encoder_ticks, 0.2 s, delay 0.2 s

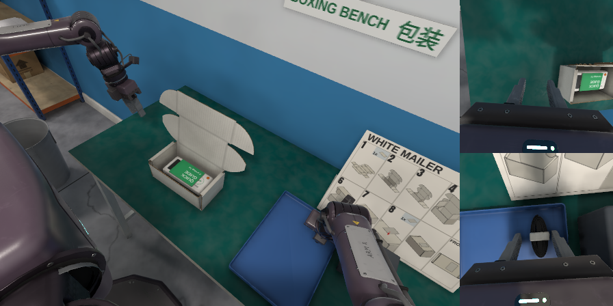R joints 89 50 -120 78 -37 -6 -65, 627 -334 19, 43 3 -90, 7 -100 0, 57. L joints 74 79 -71 103 -77 5 -60, 474 362 161, 19 -23 -95, 7 -96 25, 40. Torso joints 714. Base. Camera 137 -300 732, 55 40 -74, 66 -74 9
3055,2615,687,2932,1631,1983,1311,57,2884,2950,1235,3224,1172,2110,1362,40,714,0,0,2048

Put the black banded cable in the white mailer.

3051,2612,686,2927,1634,1984,1310,53,2885,2949,1236,3223,1171,2110,1362,40,714,0,0,2048
